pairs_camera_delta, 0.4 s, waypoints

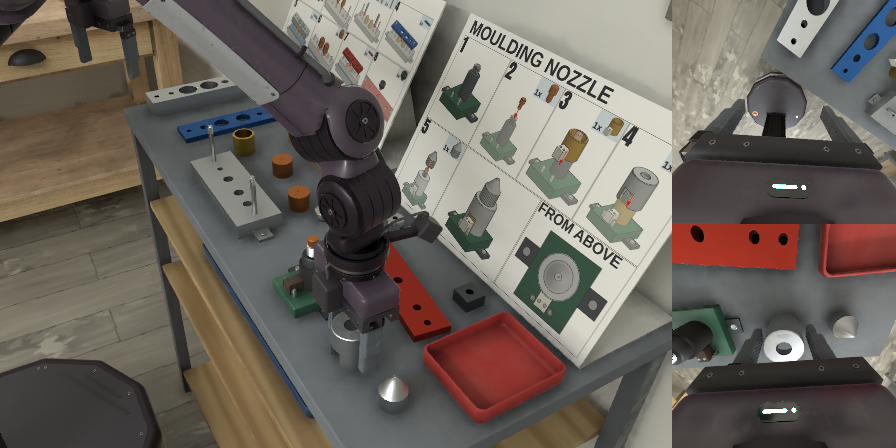R 19 138 786, -2 80 61, 49 54 -69, 62. L -401 -285 1167, -1 80 60, 85 33 -42, 110. Base. Camera 611, 1 -80 -60

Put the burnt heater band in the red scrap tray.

R: position x=-3 y=-57 z=-36 rotation rx=+0.0 ry=-0.1 rz=-0.7 | L: position x=+0 y=+0 z=+0 rotation rx=+0.0 ry=+0.0 rz=-0.1 | base forward=+0 left=+0 turn_left=+0.0
